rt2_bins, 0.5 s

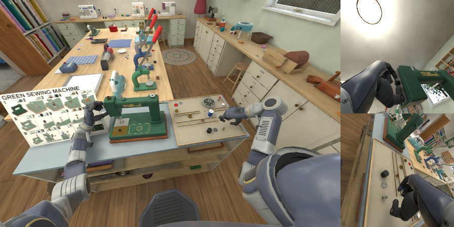R 425 -423 77, 14 -10 -99, 57 82 0, 14, tips 18 27 106, 17 68 108, 7 44 74, -10 40 66, -21 39 59. L 582 225 194, 47 -88 7, 1 -7 -100, 14, tips 17 -26 106, 17 -66 108, 6 -43 74, -10 -40 66, -21 -39 59. Base. Head -11 50. Camera 109 -16 624, 63 -13 -77, -20 -98 0

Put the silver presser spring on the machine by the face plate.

0 128 128 128 128 128 128 217 128 128 128 128 128 128 128 128 128 128 128 128 128 128 128 120 165 137 142 134 128 224 128 126 128 128 128 128 128 128 128 128 128 129 128 128 128 128 128 128 128 128
